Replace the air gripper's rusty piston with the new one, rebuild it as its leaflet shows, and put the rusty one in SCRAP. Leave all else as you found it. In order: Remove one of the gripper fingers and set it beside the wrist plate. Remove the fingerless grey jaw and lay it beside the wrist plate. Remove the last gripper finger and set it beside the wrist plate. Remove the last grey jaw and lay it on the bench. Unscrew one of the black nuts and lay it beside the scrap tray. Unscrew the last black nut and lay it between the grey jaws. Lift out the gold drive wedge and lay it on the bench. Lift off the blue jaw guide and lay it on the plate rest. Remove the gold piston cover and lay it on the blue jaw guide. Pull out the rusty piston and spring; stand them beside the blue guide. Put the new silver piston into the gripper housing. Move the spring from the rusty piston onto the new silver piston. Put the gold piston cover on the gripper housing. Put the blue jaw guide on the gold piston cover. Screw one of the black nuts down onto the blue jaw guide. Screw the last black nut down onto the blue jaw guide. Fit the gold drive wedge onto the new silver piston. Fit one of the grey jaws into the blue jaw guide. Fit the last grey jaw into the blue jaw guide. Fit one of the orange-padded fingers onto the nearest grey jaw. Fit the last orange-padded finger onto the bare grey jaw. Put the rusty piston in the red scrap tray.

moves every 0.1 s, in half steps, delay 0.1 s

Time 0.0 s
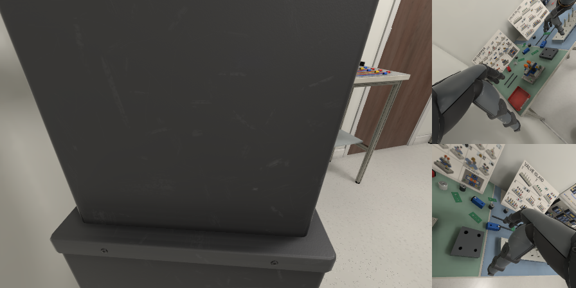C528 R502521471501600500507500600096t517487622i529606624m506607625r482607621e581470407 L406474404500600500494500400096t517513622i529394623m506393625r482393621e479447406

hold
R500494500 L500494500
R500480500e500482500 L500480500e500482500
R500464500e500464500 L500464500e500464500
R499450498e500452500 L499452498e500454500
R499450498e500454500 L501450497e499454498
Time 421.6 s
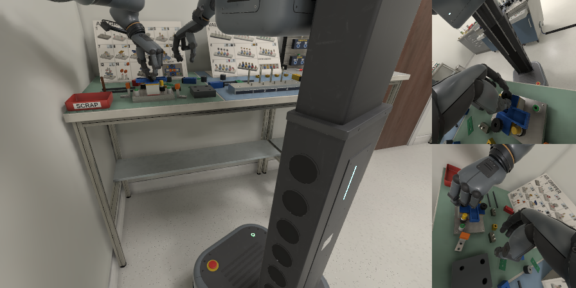C528 R471528481500600500408500539036t517520624i526573625m506573625r487540566e569441500 L443538454500600500411500545008t515469623i525434625m506455564r487458557e423476382

hold
Lt502492498i499508498
L502500499500494500500t500499500i500501500
L502500499500456500500t500501500i500499500
L500500500500412500500t500501500i500498500
L497502497500390500500t500501500i500498500e480492404
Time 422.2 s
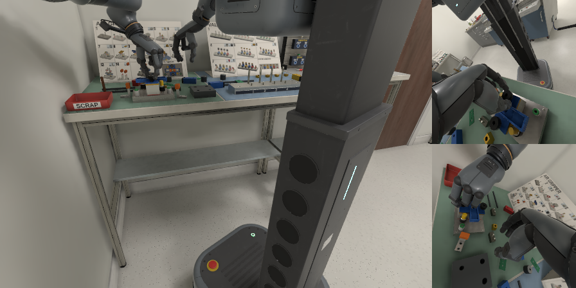C528 R472528481500600500408500539036t517520624i526573625m506573625r487540566e569441500 L443538454499600499401499515011t515472624i525433625m506455564r487458557e421477375

L493502494500386500500t501502500i500497500
L495500493500386500500t501502500i500498500
L498500494501388502500t501503500i500501500m500500501r500500501
L498500496503398501500t501503500i500501500m500501505r500501504
L499500498503406501500m500501506r500501505
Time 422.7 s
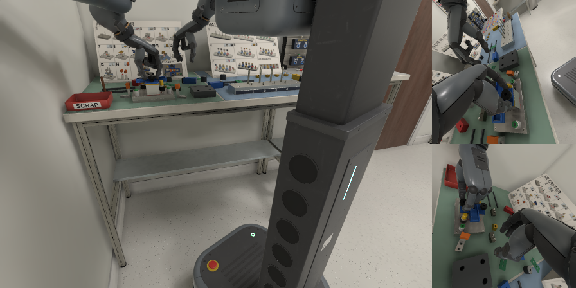C528 R472528481500600500408500539036t517520624i526573625m506573625r487540566e569441500 L442538453499600499436498423015t516475624i525431625m506455565r487458558e419471350

L501500497502412499500t501494500m500501510r500502509e513514447
L503500497502412499500t501494499i500504499m500500507r500501506e522556454
L502500495501414502500t501489498i499509498m500500502r500500501
L499498498502440504500t502486496i499515496m500500497r500500497
L498498501502480504500t502487496i499515496
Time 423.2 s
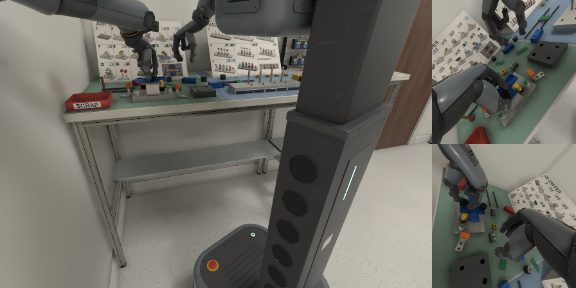C528 R472528481500600500408500539036t517520624i526573625m506573625r487540566e569441500 L443538452500600499503499400007t517469623i525433625m506456573r487460564e423481340

L496500502501528502500t502487496i499515495m500500497r500500497
L496500502500566500500i499514496m500500497r500500497
L494500502500584500500m500500497
L494500502502588499500m500500497r500500497
L495498504502588499500
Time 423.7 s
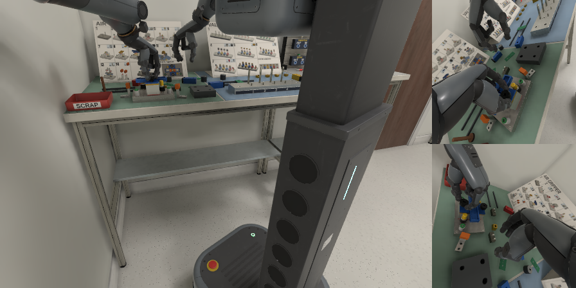C528 R472528481500600500408500539036t517520624i526573625m506573625r487540566e569441500 L442538453499600499452499412007t517468623i525434625m506456568r487460560e420473345

L498498505499596498500m500500497r500499498
L499498507499608498500
L500498506501614497500
L502498506501614497500t501487496m500499498r500499499e509514605
L505498507501616497500e514498611
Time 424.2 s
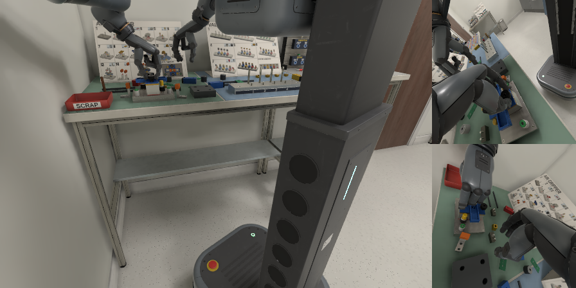C528 R471528481500600500408500539036t517520624i526573625m506573625r487540566e569441500 L442538453500600500401500489007t517468623i525434625m506456565r487459558e420477367

L507498506502616499500t501488497i499513496r500499499e518490607
L507496506500582500500t501495499i500506499m500500501e516490576
L506496504500538500500t501500500i500499500m500501501r500501501
L503498503500478500500t500500499i500499500
L501498502500424500500t499501500i500498500
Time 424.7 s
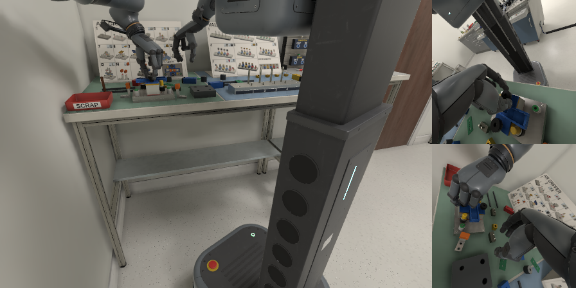C528 R472528481500600500408500539036t517520624i526573625m506573625r487540566e569441500 L443538454499600500407499538010t518471623i525433625m506456564r487459558e422476380

L497500499500394500500t499501500i500498500
L496500495500386500500t499501500i500498500e482486395
L498500494500386500500
L498498496502388499500t500503500i500501500m500500502r500500502
L498500496503394501500t500503500i500501500m500500506r500501505
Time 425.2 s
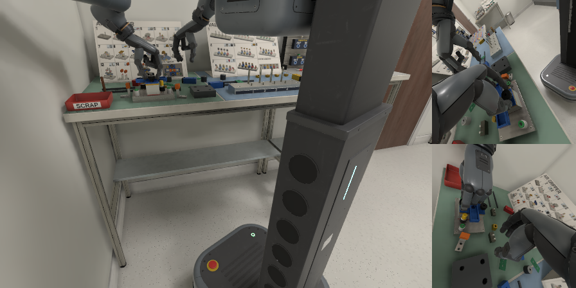C528 R471528481500600500408500539036t517520624i526573625m506573625r487540566e569441500 L442538453499600499419499441013t517473623i526431625m506456565r487459558e419473355

L500500496503406501500t500503500m500500506r500501506
L503500497502416499500t500498500m500500508r500500507
L503502497500416500500t500496500e518542454
L503502497500412500500e532592457
L501500497503428501500t500496500
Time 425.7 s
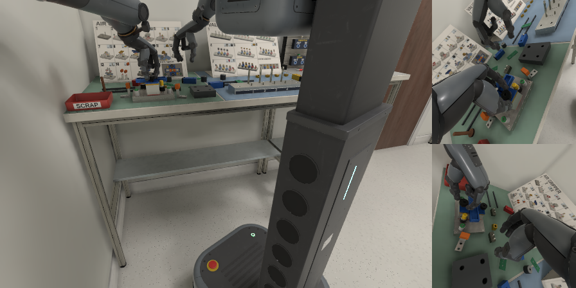C528 R472528481500600500408500539036t517520624i526573625m506573625r487540566e569441500 L443538452501600499488499401011t517472623i525432625m506457574r487459567e422479341

L497498499503462503500
L496500502501508502500t500497499i499505499r500500499
L500502504500552500500t501492498i499511497m500500497r500500497e481450517
L497502503500576500500t501490497i499513496e473426529
L494500502500584500500t501488496i499512496m500500497r500500497
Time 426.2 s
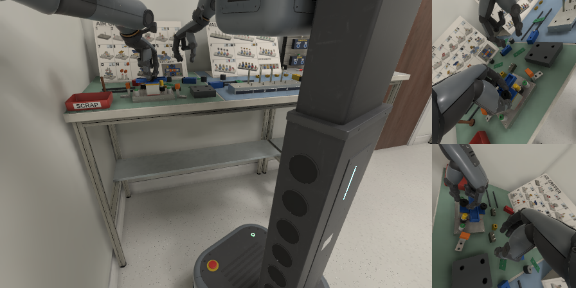C528 R472528481500600500408500539036t517520624i526573625m506573625r487540566e569441500 L443538453500600500473500404008t517470623i525435624m506456572r487459565e421475342

L496500502500586500500t501486496i499513496m500500497r500500497
L497498503499592498500m500500497r500500497
L498498505501602497500m500500497r500500497
L500498506501610497500m500500497r500500497
L502498506501616497500
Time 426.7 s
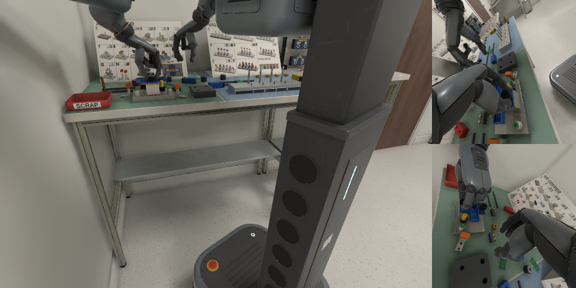C528 R471528481500600500408500539036t517520624i526573625m506573625r487540566e569441500 L442538453499600500409499459007t516469623i525434624m506456568r487459560e419475359

L505498507499616498500m500500497r500499497
L507498506499616498500e517494608
L507496506499602498500e518484594
L507496506500560500500m500499498r500499499
hold
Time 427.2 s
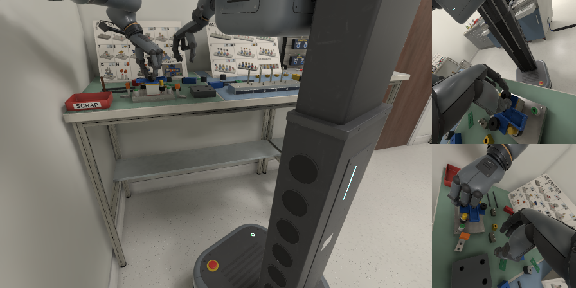C528 R471528481500600500408500539036t517520624i526573625m506573625r487540566e569441500 L443538454500600500409500542007t517469623i525435624m506456565r487458557e422476380

L505496502500504500500
hold
L506498504t501491498i499508498
Lt501498500i500502500
L505498502500488500500t500501500i500499500
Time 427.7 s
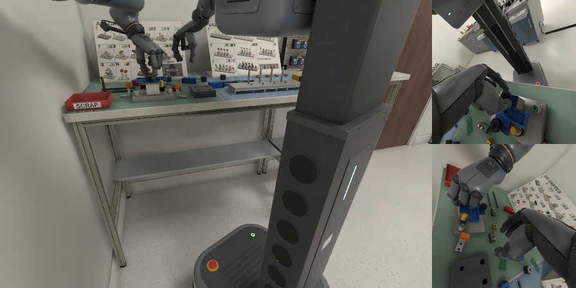C528 R471528481500600500408500539036t517520624i526573625m506573625r487540566e569441500 L443538454499600500411500545009t517470623i525434625m506455564r486458557e423476382

L503498501500446500500t500501500i500499500
L500500500500406500500t500501500i500498500
L497500497500390500500t500501500e481490402
L496498495502388499500
L498500494502386499500t500501499
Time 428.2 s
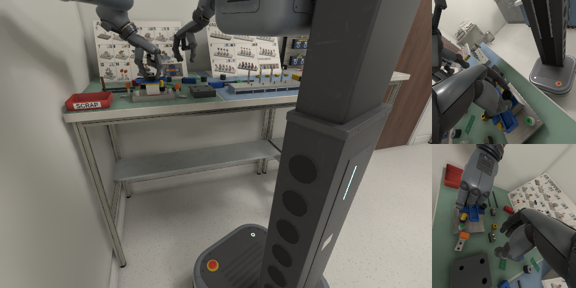C528 R471528481500600500408500539036t517520624i526573625m506573625r487540566e569440500 L442538454499600499405499470013t517472623i525432625m506455564r486458557e419474363

L498502494500388500500
L500500496500400500500
L501500497503412501500i500500499
L503500497503416501500t500498501i500501500m500501511r500502510e512516452
L505500496500414500500i500499500e524568453
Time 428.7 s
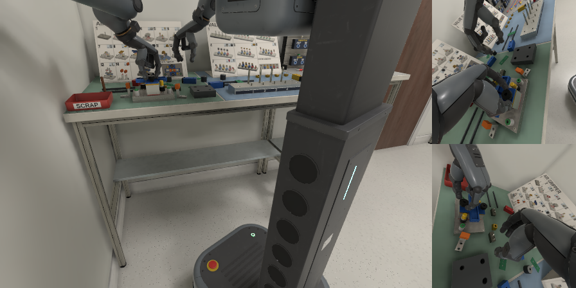C528 R472528481500600500408500539036t517520624i526573625m506573625r487540566e569441500 L442538453500600499465499406013t517473623i526431624m506456566r487458559e420471344

L503500497503416501500i500498501e531590465
L499500498503444501500t500496500
L498500501501484502500t500497499i500504499
L499502503501532502500t500492498i499511498m500500498r500500498
L499502503500566500500t501487496i499516496m500500497r500500497e476432521
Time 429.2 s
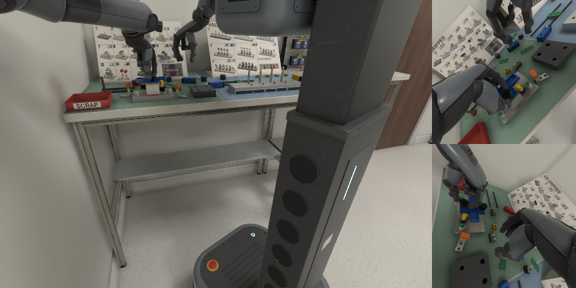C528 R472528481500600500408500539036t517520624i526573625m506573625r487540566e569441500 L442538452500600500495500400009t517470623i525433624m506456574r487459566e423481340

L497500503500580500500t501486496i499514496
L496500502500584500500t502485496i499514496m500500497r500500497
L497500503499588498500m500500497r500500497
L500500504499598498500m500500497
L502498506501608497500m500500497r500500497
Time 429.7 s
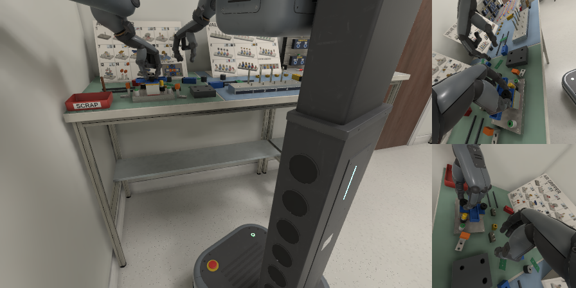C528 R472528481500600500408500539036t517520624i526573625m506573625r487540566e569441500 L442538453499600499425499433007t516468623i525434625m506456569r487459561e419473352

L502498506501614497500
L504498505499616498500m500500497r500499497e509516606
L506498504499616498500
L508498503499614498500t502488496i499513496m500500498e519492605
L508498503499584498500t501494499i500506499m500499500
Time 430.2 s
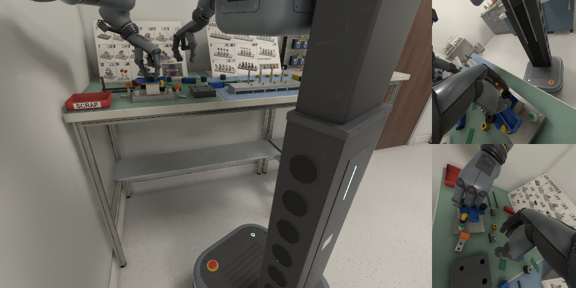C528 R471528481500600500408500539036t517520624i526573625m506573625r487540566e569440500 L443538454500600500405500530007t516469623i525434625m506456565r487458558e422476378

Lt500499500i500499500m500500502r500501501
L503498501500476500500t499500500i500498500m500500502
L499500498499424503500t499501500i500498500e483496438
L498500496498396501500t499501500i500498500
L498500494500386500500t500502500i500498500
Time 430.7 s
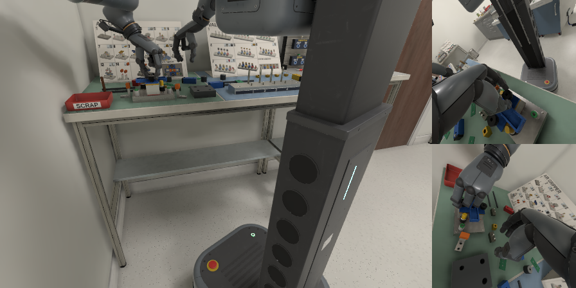C528 R472528481500600500408500539036t517520624i526573625m506573625r487540566e569440500 L443538454499600499400499500011t516471624i525431625m506456567r487459559e420475371

L498500494500386500500t501502499i500499500e489478394
L498500494500386500500i500501500
L498500496501394502500t501503500i500501500m500500503r500500503
L500500496503406501500m500500505r500500505
L501500497502414499500t500499501m500500507r500500507e508498447
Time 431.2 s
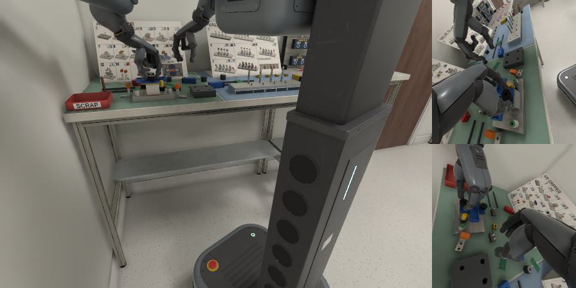C528 R472528481500600500408500539036t517520624i526573625m506573625r487540566e569440500 L442538453499600499445498417015t517475623i526431625m506456570r487460561e419469348

L503502497502416499500t500496500e518544454
L506502498501414502500t500495500r500500503e528588458
L503500497501428502500t500498500
L497498499503462501500t501497499i500505499
L496500502501508502500t501491498i499511498m500500497r500500497
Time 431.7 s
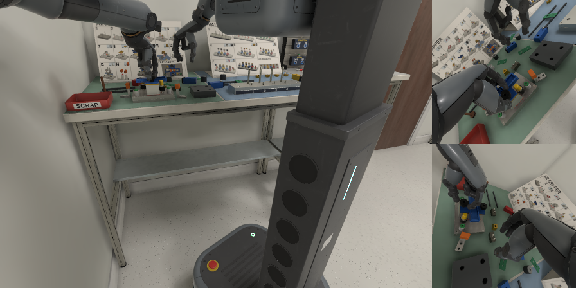C528 R472528481500600500408500539036t517520624i526573625m506573625r487540566e569441500 L443538452501600500505500400010t517471623i525432625m506456575r487460567e423482340

L499502503500552500500t502486496i499516496e484452513
L499502503500576500500m500500497r500500497e476428525
L496502502500582500500t502485496i499514496m500500497r500500497
L496500502500584500500m500500497r500500497
L497500503500588500500m500500497r500500497
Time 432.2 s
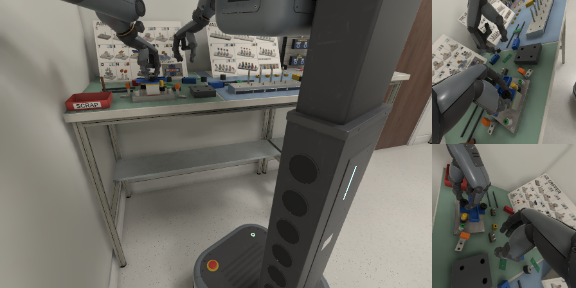C528 R472528481500600500408500539036t517520624i526573625m506573625r487540566e569440500 L442538453499600499446499416007t516469623i525434625m506456570r487460562e419471347

L500500504501598497500i499515495m500500497r500500497
L502500504501610497500
L502500506499614498500m500500497r500499498
L504500505499616498500
L506500504499616498500m500500497r500499498e517498608
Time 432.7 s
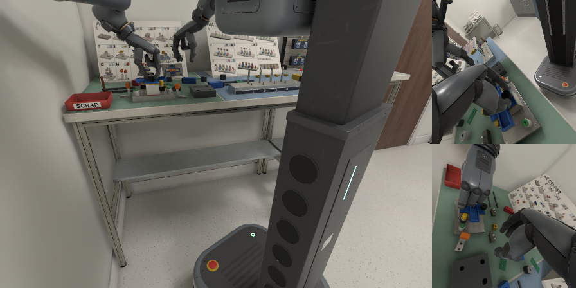C528 R471528481500600500408500539036t517520624i526573625m506573625r487540566e569440500 L442538453500600500400500498007t516469623i525435625m506456566r487459558e420477370

L506500504500604500500
L505498502498564501500
L505498502498524501500m500499499r500499499
hold
hold
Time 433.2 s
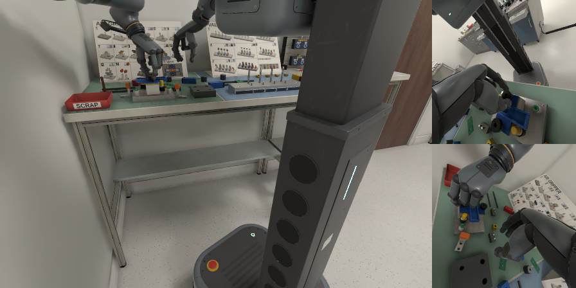C528 R471528481500600500408500539036t517520624i526573625m506573625r487540566e569440500 L443538454500600500411500546008t516469623i525435625m506455563r486458556e423476382

Lt501490497i499510497
L503500501500494500500t501497499i500503499
L503500501500456500500t500501500i500499500e489494468
L500500500500412500500t500501500i500499500
L497500497500390500500t500501500i500498500
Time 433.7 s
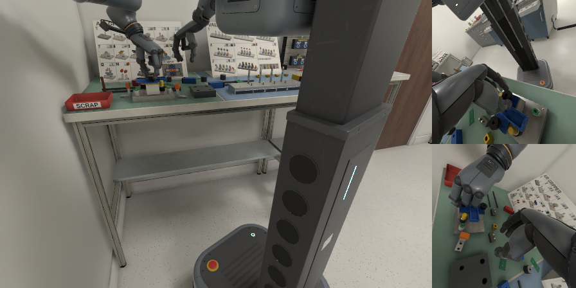C528 R472528481500600500408500539036t517520624i526573625m506573625r487540566e569440500 L443538454499600500403499525011t516471623i525433625m506455563r486457556e422475379

L496500495500386500500t500502500i500498500e485486396
L498500494500386500500t501503500i500497500
L498500494500388500500
L498502496501398502500i500499500m500501501r500501501
L500502496503410501500t500502500i500501500m500501505r500501505
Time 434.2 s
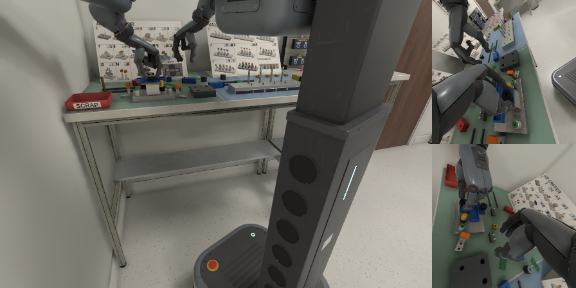C528 R472528481500600500408500539036t517520624i526573625m506573625r487540566e569440500 L442538453499600498436498423015t517475623i526430625m506455563r486458556e418469351

L503500497503416501500t500495500i500504500m500501512r500502510e511510448
L506500498502418499500t500495500i500505500e519554453
L504500498503416501500r500501506e531594459
L499500498501436502500t501500500i500501500e529584475
L497498499501470502500t501495498i500506498m500500499r500500499
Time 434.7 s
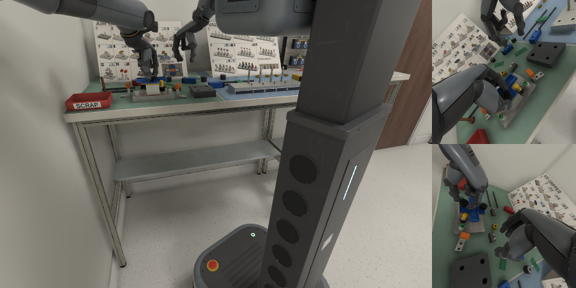C528 R472528481500600500408500539036t517520624i526573625m506573625r487540566e569440500 L443538452501600500502500400010t517471624i525433625m506456575r487460567e424483340

L496500502501520502500t501487497i499514496m500500497r500500497
L498502501501562502500t501488497
L496502502500584500500i499512497m500500497r500500497
L494502502500592500500t501488496i499513496m500500497r500500497
L497500503500592500500t502486496i499515495m500500497r500500497
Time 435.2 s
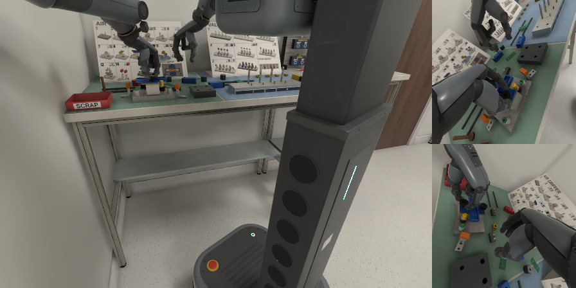C528 R472528481500600500408500539036t517520624i526573625m506573625r487540566e569440500 L442538453499600500453499412007t517469623i525434625m506456571r487460562e420476345

L497500503499598498500t501486496m500500497r500500497
L500500504501608497500m500500497r500500497
L500498506501616497500m500500497
L502498506499616498500m500500497r500499498
L505500507500616500500e514500611
